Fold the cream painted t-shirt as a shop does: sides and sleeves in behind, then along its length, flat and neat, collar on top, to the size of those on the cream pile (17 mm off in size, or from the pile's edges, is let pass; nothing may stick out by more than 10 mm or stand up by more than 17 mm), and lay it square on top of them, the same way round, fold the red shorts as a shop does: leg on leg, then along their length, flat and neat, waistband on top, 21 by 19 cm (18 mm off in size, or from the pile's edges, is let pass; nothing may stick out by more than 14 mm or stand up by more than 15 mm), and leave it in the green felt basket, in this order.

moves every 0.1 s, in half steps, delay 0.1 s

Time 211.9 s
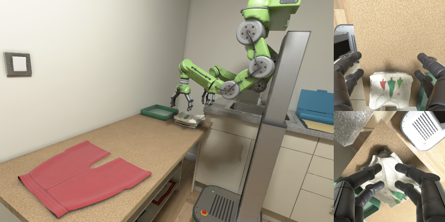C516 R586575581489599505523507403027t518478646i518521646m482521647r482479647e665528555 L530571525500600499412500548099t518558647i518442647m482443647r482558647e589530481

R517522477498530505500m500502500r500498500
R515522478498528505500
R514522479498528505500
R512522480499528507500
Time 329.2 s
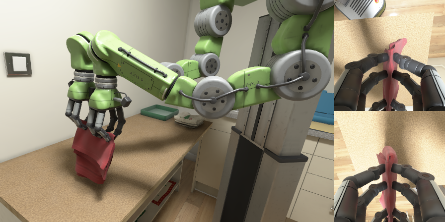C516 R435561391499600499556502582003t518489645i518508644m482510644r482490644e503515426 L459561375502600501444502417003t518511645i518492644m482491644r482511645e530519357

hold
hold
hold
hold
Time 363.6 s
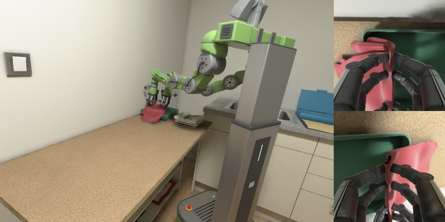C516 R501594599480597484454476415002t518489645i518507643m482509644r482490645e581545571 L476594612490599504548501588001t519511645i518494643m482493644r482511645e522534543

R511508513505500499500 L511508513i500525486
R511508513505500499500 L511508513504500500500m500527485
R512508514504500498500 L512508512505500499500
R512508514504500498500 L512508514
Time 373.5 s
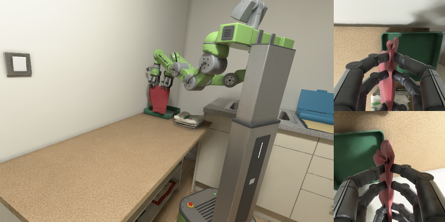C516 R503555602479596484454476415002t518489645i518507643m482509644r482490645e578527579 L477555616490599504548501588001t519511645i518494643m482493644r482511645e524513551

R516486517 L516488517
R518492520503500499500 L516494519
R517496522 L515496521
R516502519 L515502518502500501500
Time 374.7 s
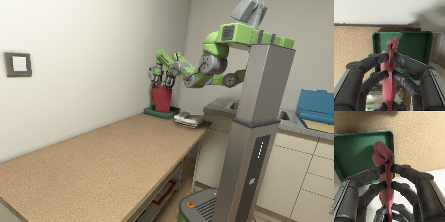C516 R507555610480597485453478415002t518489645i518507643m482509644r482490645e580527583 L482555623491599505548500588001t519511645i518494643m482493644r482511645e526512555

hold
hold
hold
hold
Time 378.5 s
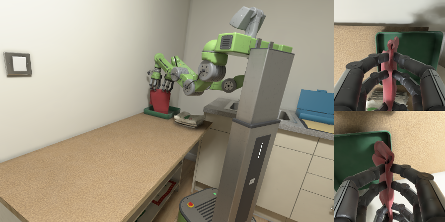C516 R505564605480597485453478415002t518489645i518507643m482509644r482490645e578535581 L479564619491599505548500588001t519511645i518494643m482493644r482511646e525522552

R505524499e498530503 L505526499e498530503
hold
L504498498
hold
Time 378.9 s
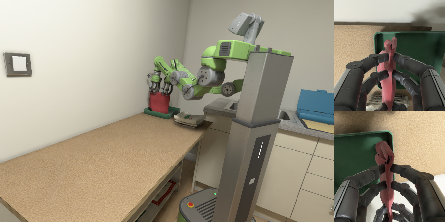C516 R505569605480597485453478415002t518489645i518507643m482509644r482490645e578542581 L479569619491599505548500588001t519511645i518494643m482493644r482511646e525528552

hold
hold
hold
hold
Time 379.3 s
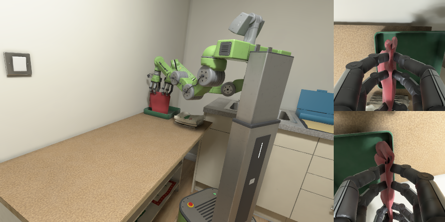C516 R505569605480597485453478415002t518489645i518507643m482509644r482490645e578542581 L479569619491599505548500588001t519511645i518494643m482493644r482511646e525528552

hold
hold
hold
hold
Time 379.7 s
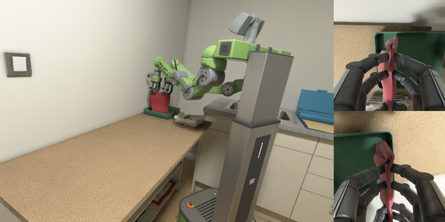C516 R505569605480597485453478415002t518489645i518507643m482509644r482490645e578542581 L479569619491599505548500588001t519511645i518494643m482493644r482511646e525528552

hold
hold
hold
hold
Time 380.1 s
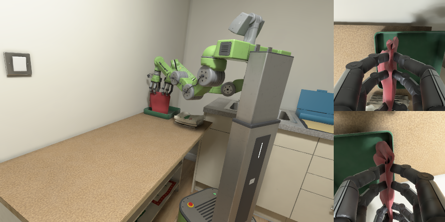C516 R505569605480597485453478415002t518489645i518507643m482509644r482490645e578542581 L479569619491599505548500588001t519511645i518494643m482493644r482511646e525528552

hold
R505498499 L504498500
R507498500500498500500 L505500503
R509500505 L508500507
R511502509499500502500 L508502510
R513504513 L511504513
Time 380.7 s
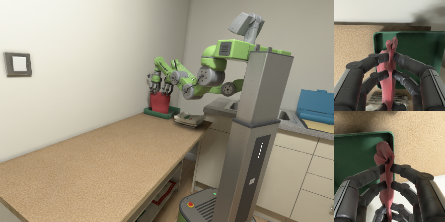C516 R505569606480597485454477414002t518489645i518507643m482509644r482490645e579542581 L480569620491599505547500588001t519511645i518494643m482493644r482511645e525528553

R516506517499500502500 L511506516499502502500
R515508518 L513508517
R516510519 L515510518499500502500
R515510518499500502500 L515512518
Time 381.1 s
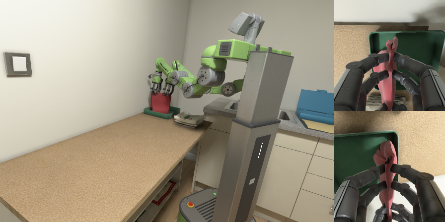C516 R508571610480597484454477414002t518489645i518507643m482509644r482490645e580543583 L482571624490599504548501588001t519511645i518494643m482493644r482511645e526528556

R516512517 L513512517
R516514517 L513514517499500502500
R513516517 L513516517
R513516517 L513516517
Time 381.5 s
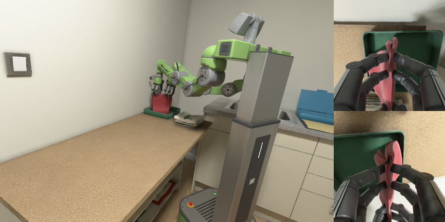C516 R510575614479596484455476414002t518489645i518507643m482509644r482490645e582545585 L484575628490599503548503588001t519511645i518494643m482493644r482511645e526528559

R511518516 L512518514
R512520514 L511520513501500503500
R512520512497502501500 L509520512
R512520512 L510520511
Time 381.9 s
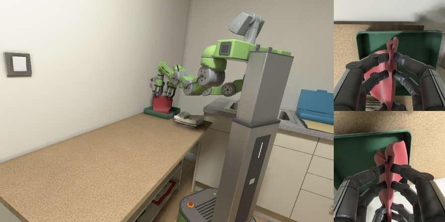C516 R511579618479596483454475415002t518489645i518507643m482509644r482490645e584547587 L486579632489599502548503588001t519511645i518494643m482493644r482511645e527529562

R510520511500500500500 L508520510
R508520510 L509522508
R508520510 L509520508
R509522508 L508522507
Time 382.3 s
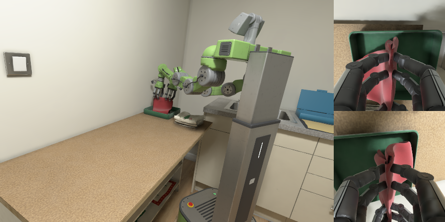C516 R512584620479596483454475415002t518489645i518507643m482509644r482490645e585549588 L487584634489599502548503588001t519511645i518494643m482493644r482511645e528531563

R509522508 L508524507
R508522507 L506524506
R506520506 L505520503
R505516503 L503514502
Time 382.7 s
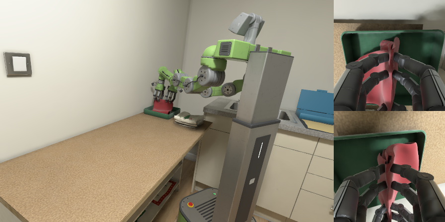C516 R513589622479596483454475415002t518489645i518507643m482509644r482490645e586551588 L488589636489599502548503588001t519511645i518494643m482493644r482511645e528532564

R506512501 L504512500
R504508500 L504508498
R505504499 L504504498
L504500498500500500500
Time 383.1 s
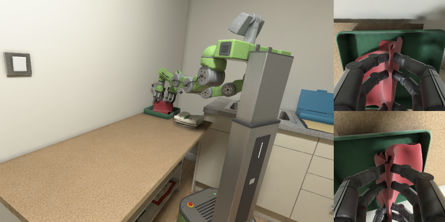C516 R514591623479596483454475415002t518489645i518507643m482509644r482490645e586552588 L488591637489599503548503588001t519511645i518494643m482493644r482511645e528533565

hold
hold
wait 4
B504495500
B509486500
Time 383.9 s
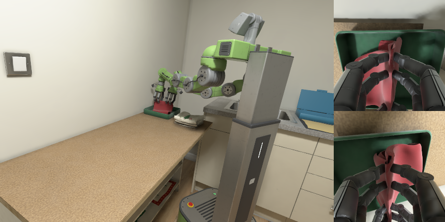C516 R514591623479596483454475415002t518489645i518507643m482509644r482490645e587553589 L488591637489599502548503588001t519511645i518494643m482493644r482511645e528533565

B514479500
B512482500
hold
R500496493
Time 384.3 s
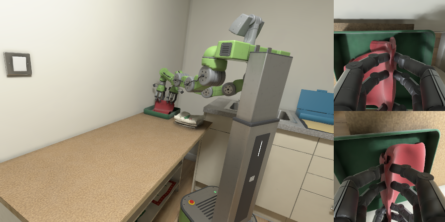C516 R518592632479596482454474415002t518489645i518507643m482509644r482490645e590553596 L493592646489599502548504588001t519511645i518494643m482493644r482511646e532532573

hold
hold
hold
hold
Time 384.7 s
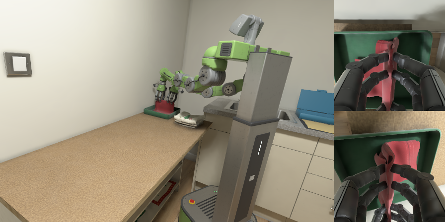C516 R516591629479596484454475414002t518489645i518507643m482509644r482490645e590553596 L491591643489599503548503588001t519511645i518494643m482493644r482511646e532533572

hold
hold
hold
hold
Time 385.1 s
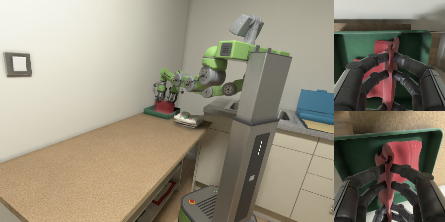C516 R517592631479596483454475415002t518489645i518507643m482509644r482490645e590553596 L492592645489599502548503588001t519511645i518494643m482493644r482511646e532532572

hold
hold
hold
hold
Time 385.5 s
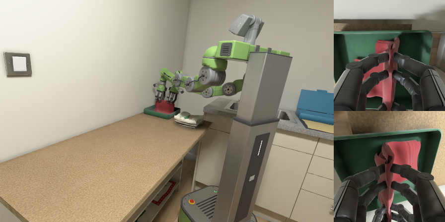C516 R517591630479596483454475415002t518489645i518507643m482509644r482490645e590552596 L492591644489599502548503588001t519511645i518494643m482493644r482511646e532532572

hold
R504496498 L503496495
R504494498 L502494492
R502492497500502500500 L501492491
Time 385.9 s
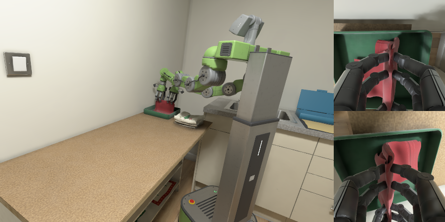C516 R517591630479596483454475415002t518489645i518507643m482509644r482490645e590552596 L492591644489599502548503588001t519511645i518494643m482493644r482511646e532532572

R501490494 L501490491
R501486491 L500486488
R499482490 L498484487
R497478489 L497480486
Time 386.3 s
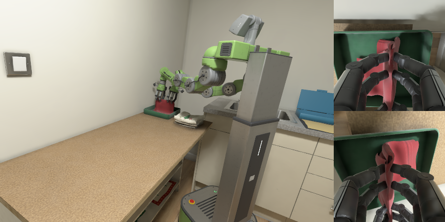C516 R516589629479596483454475415002t518489645i518507643m482509644r482490645e589552595 L491589643489599503548503588001t519511645i518494643m482493644r482511646e531533571

R498476487 L498478485
R498474485 L497474482
R497472482 L495472481500500500500
R495470478 L495470478
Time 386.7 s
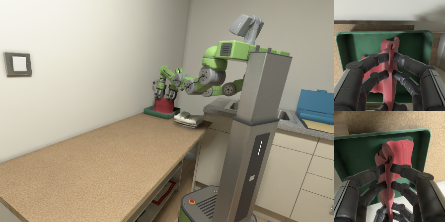C516 R515584626479596483454475415002t518489645i518507643m482509644r482490645e588550594 L490584640489599503548503588001t519511645i518494643m482493644r482511646e531532569

R493468477501500498500 L492470474
R491468473 L491470473500500500500
R489466472 L490468470
R490470470502500501500 L489468468
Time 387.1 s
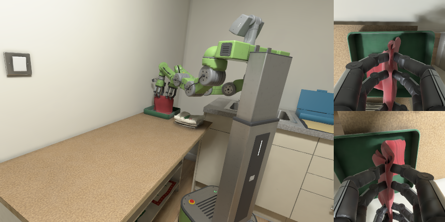C516 R513578621480597484454476415002t518489645i518507643m482509644r482490645e585547592 L487578635489599503548502588001t519511645i518494643m482493644r482511646e530532566

R489470468 L487470467500500500500
R487472467 L487472467
R487470467 L486472466
R489468468 L486472468501500498500
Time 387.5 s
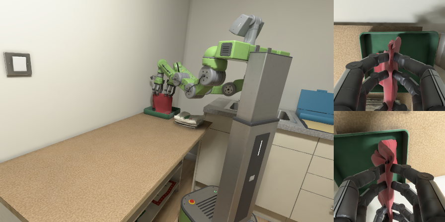C516 R509572615479597485454476415002t518489645i518507643m482509644r482490645e583544589 L484572628489599504548502588001t519511645i518494643m482493644r482511646e529530561

R490468470 L490470470
R491464473501500498500 L491464473
R494462475 L492462474
R494460475 L493460477500500500500
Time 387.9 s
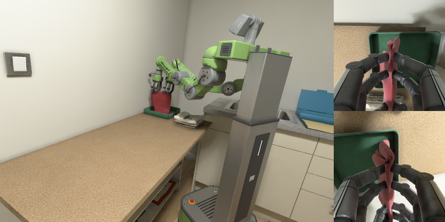C516 R507566609480597485454477414002t518489645i518507643m482509644r482490645e580539587 L481566623490599505548501588001t519511645i518494643m482493644r482511646e528527558

R495460478 L493460477501500498500e489484495
R495460478 L493460477
R493460477 L491462476
R493464473 L491466473
